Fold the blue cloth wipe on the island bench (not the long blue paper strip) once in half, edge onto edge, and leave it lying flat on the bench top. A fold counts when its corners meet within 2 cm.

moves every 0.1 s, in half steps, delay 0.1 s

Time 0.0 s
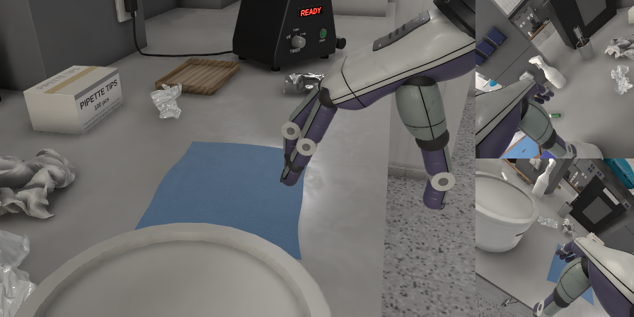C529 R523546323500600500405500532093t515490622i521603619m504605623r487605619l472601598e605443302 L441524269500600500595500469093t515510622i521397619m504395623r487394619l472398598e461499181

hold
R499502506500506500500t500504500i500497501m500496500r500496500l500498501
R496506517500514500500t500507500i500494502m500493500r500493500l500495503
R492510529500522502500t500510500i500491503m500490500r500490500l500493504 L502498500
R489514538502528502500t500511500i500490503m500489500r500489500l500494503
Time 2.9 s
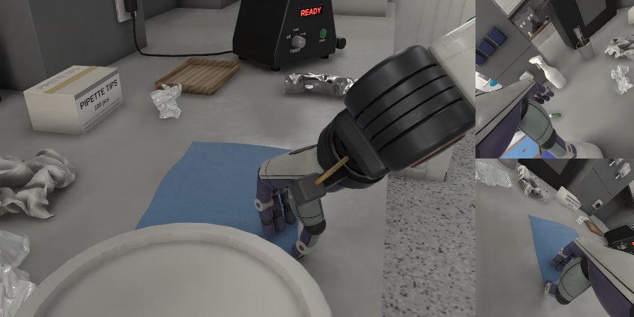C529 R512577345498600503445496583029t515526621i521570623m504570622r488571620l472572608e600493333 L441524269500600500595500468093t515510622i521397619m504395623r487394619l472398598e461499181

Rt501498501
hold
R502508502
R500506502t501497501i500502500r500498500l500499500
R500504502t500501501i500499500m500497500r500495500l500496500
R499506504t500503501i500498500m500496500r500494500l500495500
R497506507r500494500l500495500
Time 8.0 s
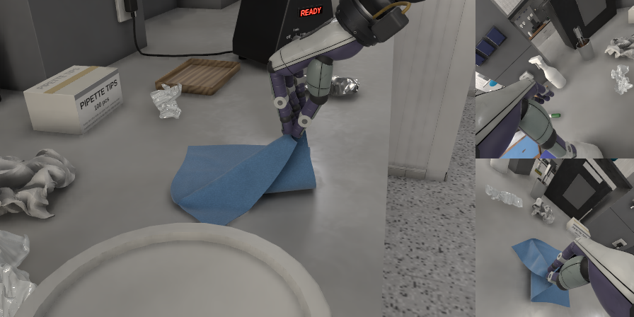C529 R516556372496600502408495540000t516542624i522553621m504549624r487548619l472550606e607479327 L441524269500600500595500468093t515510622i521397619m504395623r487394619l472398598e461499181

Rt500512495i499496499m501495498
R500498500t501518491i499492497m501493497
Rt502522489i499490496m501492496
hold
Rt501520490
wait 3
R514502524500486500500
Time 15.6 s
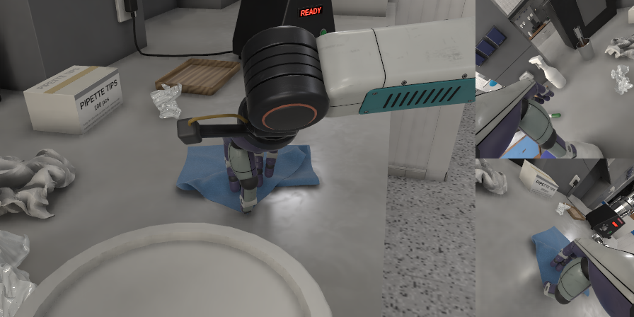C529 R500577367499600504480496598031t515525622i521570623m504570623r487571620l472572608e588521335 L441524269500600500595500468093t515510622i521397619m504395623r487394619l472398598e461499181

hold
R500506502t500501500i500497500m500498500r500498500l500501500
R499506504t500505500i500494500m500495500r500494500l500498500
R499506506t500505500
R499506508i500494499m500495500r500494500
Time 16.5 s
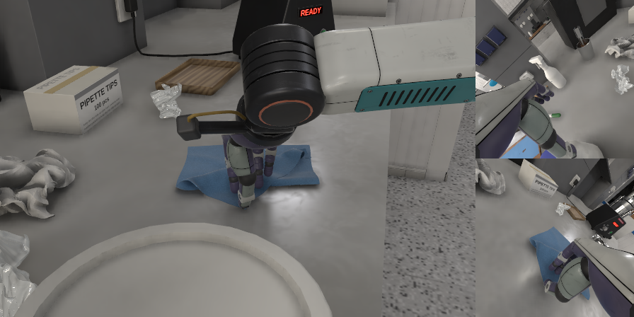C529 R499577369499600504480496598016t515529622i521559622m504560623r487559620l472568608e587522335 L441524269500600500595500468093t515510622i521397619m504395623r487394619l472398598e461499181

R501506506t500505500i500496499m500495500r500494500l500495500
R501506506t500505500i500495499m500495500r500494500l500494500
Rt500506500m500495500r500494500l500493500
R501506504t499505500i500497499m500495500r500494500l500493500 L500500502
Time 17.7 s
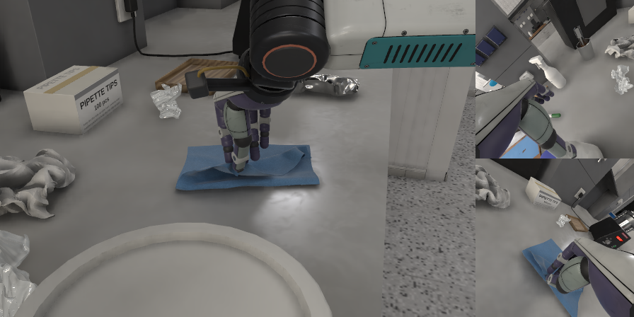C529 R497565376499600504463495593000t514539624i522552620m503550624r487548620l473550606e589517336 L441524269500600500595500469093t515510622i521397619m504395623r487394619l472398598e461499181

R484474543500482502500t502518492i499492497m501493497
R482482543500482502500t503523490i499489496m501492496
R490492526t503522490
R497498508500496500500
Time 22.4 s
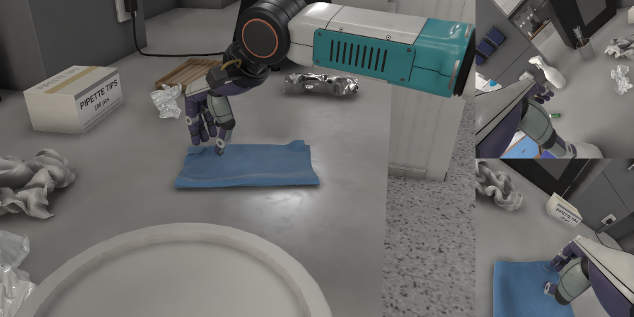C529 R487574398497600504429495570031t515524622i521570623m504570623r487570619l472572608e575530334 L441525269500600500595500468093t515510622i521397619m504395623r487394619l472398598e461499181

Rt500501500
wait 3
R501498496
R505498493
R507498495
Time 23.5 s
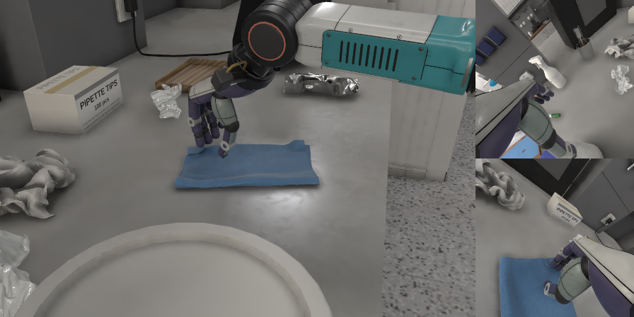C529 R489574396497600503429495570030t515525622i521570623m504570623r487571620l472572608e578528335 L441525269500600500595500468093t515510622i521397619m504395623r487394619l472398598e461499181

hold
hold
hold
hold
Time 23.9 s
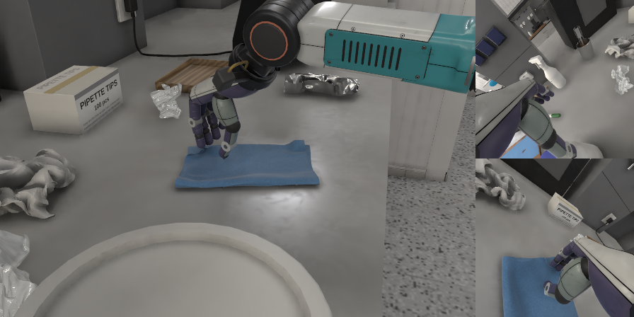C529 R489574396497600503429496570030t515525622i521570623m504570623r487571620l472572608e579528335 L441525269500600500595500468093t515510622i521397619m504395623r487394619l472398598e461499181

hold
hold
R498506498
R498512498502500502500
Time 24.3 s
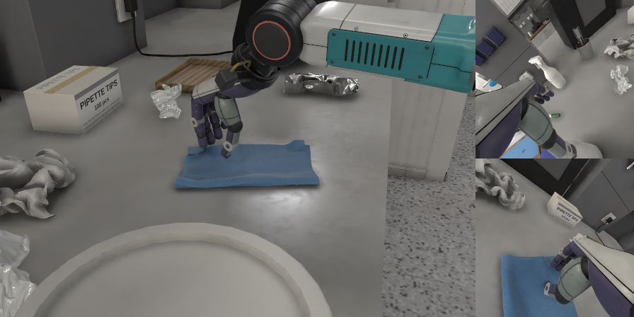C529 R489574396497600503429496570030t515525622i521570623m504570623r487571620l472572608e579528335 L441525269500600500595500468093t515510622i521397619m504395623r487394619l472398598e461499181

R500512500
R500508502 L502498500
R490504512
R479500525
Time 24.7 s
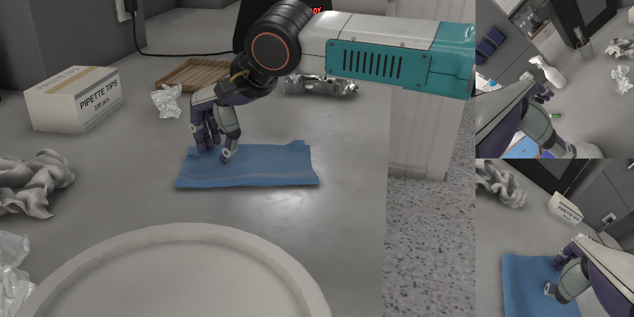C529 R488576397496600504429495570030t515525622i521570623m504570623r487571620l472572608e577530334 L441524269500600500595500469093t515510622i521397619m504395623r487394619l472398598e461499181

R474498528
R472498528
R472498528
R472500528
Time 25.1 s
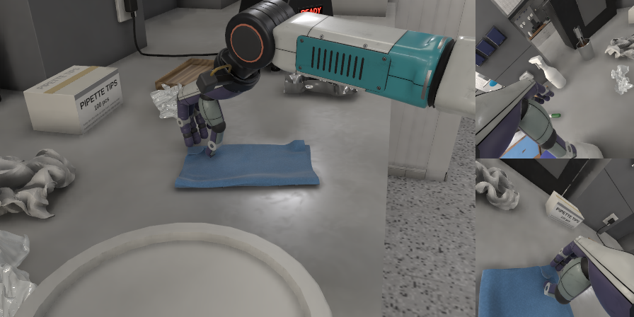C529 R482576403496600503429495570030t515525622i521570623m504570623r487571620l472572608e565532333 L441524269500600500595500468093t515510622i521397619m504395623r487394619l472398598e461499181

R472500528
R475498524
R486498514
R495498505
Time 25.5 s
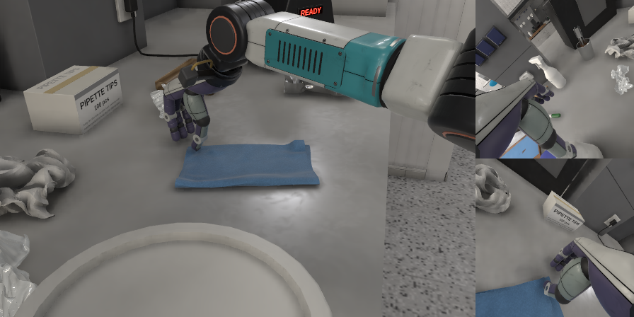C529 R477576408496600503429495570030t515525622i521570623m504570623r487571620l472572608e553531331 L441524269500600500595500468093t515510622i521397619m504395623r487394619l472398598e461499181

hold
hold
R508478499500508500500
R518454497500516500500
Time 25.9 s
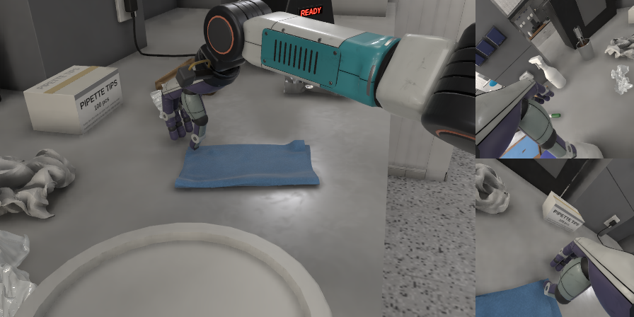C529 R477575408496600504431495572030t515525622i521570623m504570623r487571620l472572608e554530332 L441525269500600500595500468093t515510622i521397619m504395623r487394619l472398598e461499181

R539444492500524500500
R561448487500528500500
R577460485500530500500e593474517
R583472484498530500500
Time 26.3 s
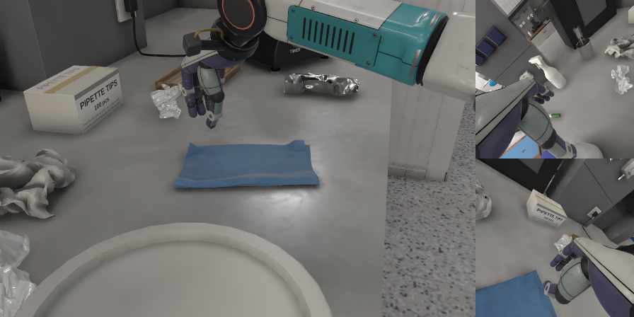C529 R489564406497600505447494584030t515525622i521570623m504570623r487571620l472572608e570527335 L441524269500600500595500468093t515510622i521397619m504395623r487394619l472398598e461499181

R587484483498530500500
R587492483498530500500
R588500483498530500500
R587508483498530498500
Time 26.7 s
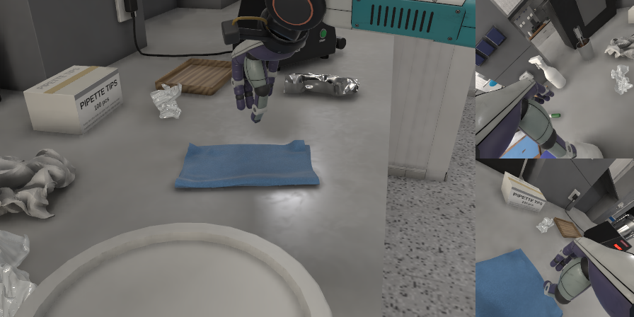C529 R508562403498600506468494594030t515525622i521570623m504570623r487571620l472572608e590514336 L441525269500600500595500468093t515510622i521397619m504395623r487394619l472398598e461499181

R572510483498526498500
R555510488500520500500
R530508496 L500500500
R512502498 L500500500
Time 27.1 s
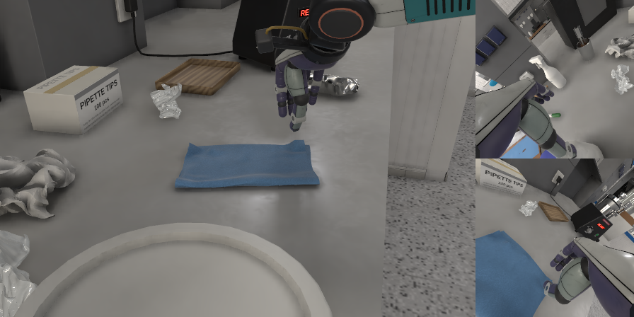C529 R520565401499600506482494598030t515525622i521570623m504570623r487571620l472572608e597501335 L441524269500600500595500468093t515510622i521397619m504395623r487394619l472398598e461499181

hold
hold
R500500500
L502498500
R498498500
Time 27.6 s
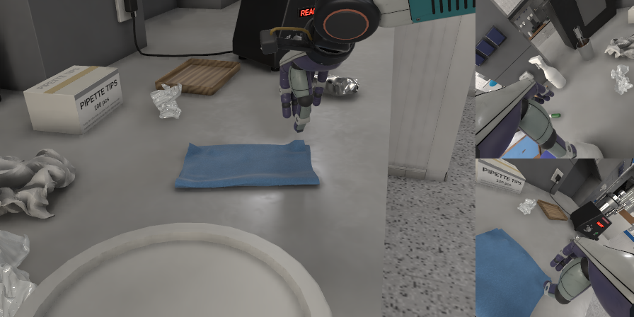C529 R520565401499600505482494598030t515525622i521570623m504570623r487571620l472572608e597500335 L441525269500600500595500468093t515510622i521397619m504395623r487394619l472398598e461499181

R496498501
hold
R500498500500502500500
hold
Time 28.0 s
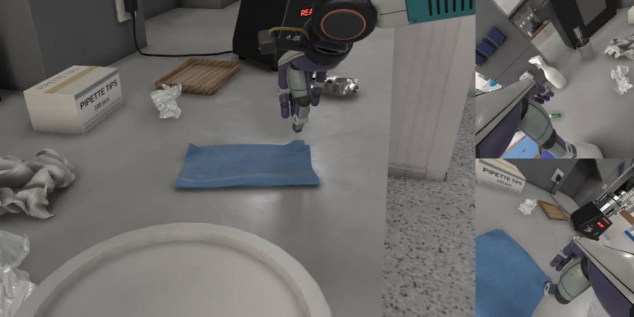C529 R520565401499600505482494598030t515525622i521570623m504570623r487571620l472572608e597501335 L441524269500600500595500468093t515510622i521397619m504395623r487394619l472398598e461499181

hold
R498518502
R497536507
R497544507 L500500500
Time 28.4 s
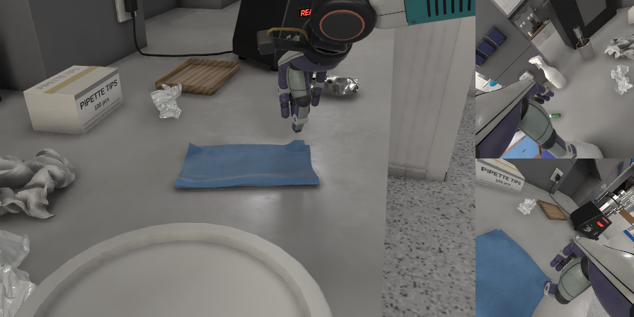C529 R519567401499600505482495598030t515525622i521570623m504570623r487571620l472572608e596504335 L441524269500600500595500468093t515510622i521397619m504395623r487394619l472398598e461499181

R499540506
R501532504
R505520507
R510510515
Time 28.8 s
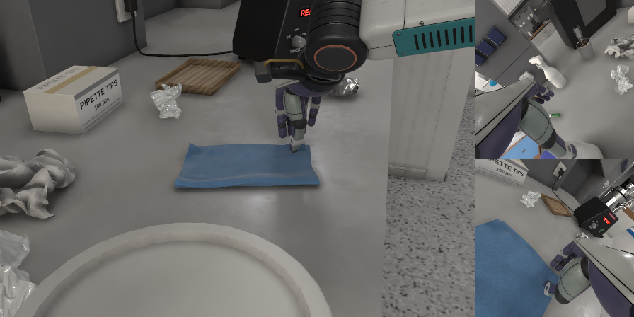C529 R519575403499600505483495598030t515525622i521570623m504570623r487571620l472572608e594509335 L441524269500600500595500468093t515510622i521397619m504395623r487394619l472398598e461499181

R514502524
R516498528
R516500526
R510504515
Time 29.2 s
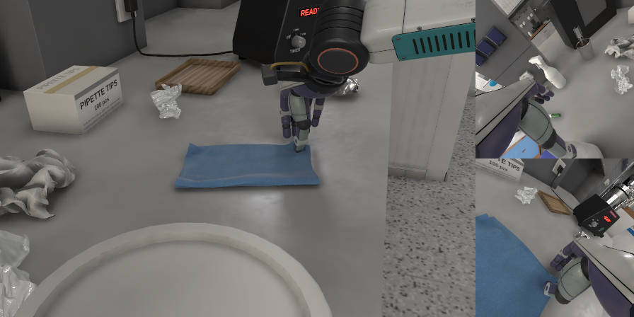C529 R522576408499600505482495598030t515525622i521570623m504570623r487571620l472572608e594510335 L441524269500600500595500468093t515510622i521397619m504395623r487394619l472398598e461499181

R503508504
R500506500
hold
hold
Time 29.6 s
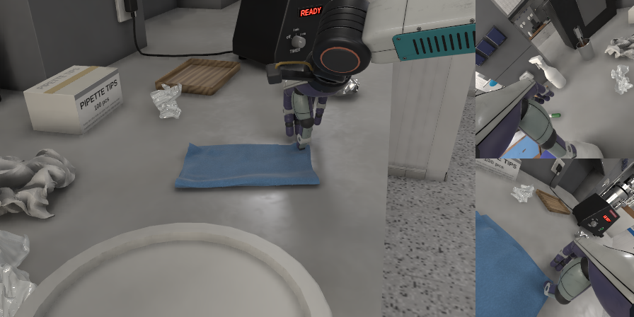C529 R523577409499600505482495598030t515525622i521570623m504570623r487571620l472572608e594511336 L441524269500600500595500468093t515510622i521397619m504395623r487394619l472398598e461499181

hold
hold
hold
Rt500500501
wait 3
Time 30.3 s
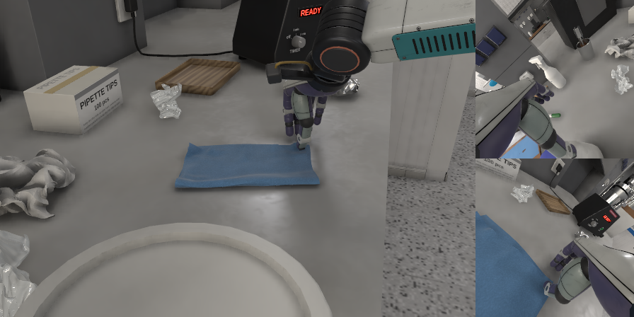C529 R523577409499600505482495598030t514525622i521570623m504570623r487571620l472572608e593511336 L441524269500600500595500469093t515510622i521397619m504395623r487394619l472398598e461499181

hold
R502506500 L502498500
hold
Rt499499500
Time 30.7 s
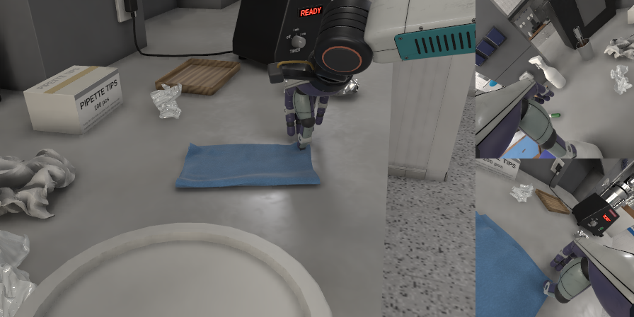C529 R523577409499600505483495598030t516526622i521570623m504570623r487571620l472572608e594511335 L441524269500600500595500468093t515510622i521397619m504395623r487394619l472398598e461499181

R498502498500498500500
R492480497500490500500 L498500500
R481454495500480500500t500498500
R458440486500472500500t500499500
